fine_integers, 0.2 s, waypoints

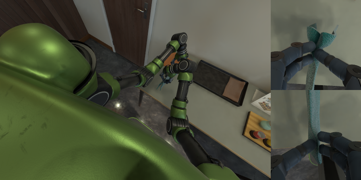R 523 82 168, 0 0 -100, -1 -100 0, 1, tips 0 -8 143, 12 11 145, -12 10 145. L 695 78 167, 0 0 -100, -2 -100 0, 0, tips 0 6 143, 12 -9 145, -12 -9 146. Base. Head 37 65. Camera 83 37 807, 33 25 -91, 61 -80 0
52300,8198,16826,31415,-229,-5,148,0,-837,14285,1151,1071,14539,-1151,971,14498,69483,7770,16695,-31386,290,31,0,0,634,14292,1152,-919,14543,-1151,-945,14581,0,0,0,6511,11399

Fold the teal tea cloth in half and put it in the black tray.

52405,8158,17010,31413,-230,-6,81,0,246,13770,1151,-5,14121,-1152,127,14172,69569,7741,17054,-31386,288,13,0,0,-390,13746,1151,24,14177,-1151,121,14145,-37,52,0,6511,11399
